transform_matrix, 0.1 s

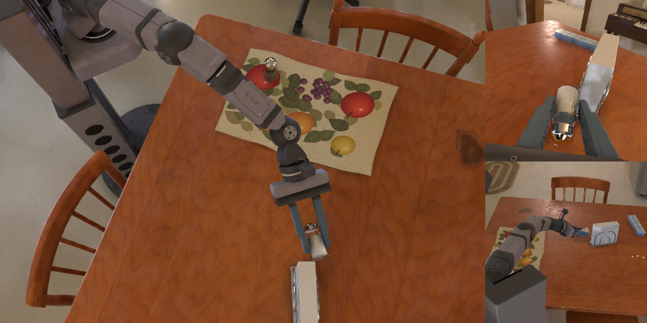R 303 -742 69, -14 -86 -49, -99 16 0, 39. Camera 115 -861 1166, 11 33 -94, 90 -44 -5
matrix: -0.077 -0.988 -0.137 0.303 -0.480 0.157 -0.863 -0.742 0.874 0.000 -0.486 0.069; gripper: 0.039

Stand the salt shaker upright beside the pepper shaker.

matrix: -0.075 -0.988 -0.137 0.303 -0.479 0.156 -0.864 -0.742 0.875 0.001 -0.485 0.070; gripper: 0.020
